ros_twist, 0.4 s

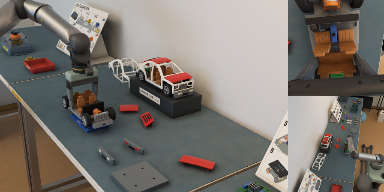R 460 -210 73, 0 1 -100, -100 0 0, 85. Base. Camera -82 -1468 671, 50 77 -39, 84 -54 0

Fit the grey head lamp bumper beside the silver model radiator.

twist: {linear: {x: 0.000, y: 0.000, z: 0.082}, angular: {x: 0.00, y: 0.00, z: 0.00}}
gripper: {position: 0.085}
cmd_vel: {linear: {x: 0.000, y: 0.000}, angular: {z: 0.000}}
